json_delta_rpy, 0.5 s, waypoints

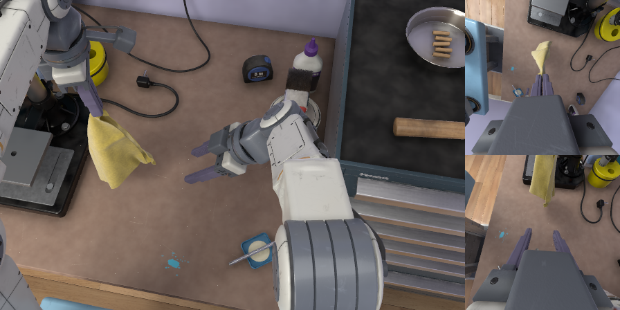R 636 49 154, 0 65 -76, 100 0 0, 45. L 638 197 313, 0 1 -100, 94 34 0, 2. Camera 294 -100 924, 44 10 -89, 19 -98 -1

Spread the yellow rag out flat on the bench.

{"right": {"position": {"x": 1.3, "y": 19.2, "z": 0.4}, "rotation": {"roll": 0.0, "pitch": -0.2, "yaw": 0.0}, "grip": 0.67}, "left": {"position": {"x": -0.1, "y": 0.1, "z": 0.0}, "grip": 0.05}}
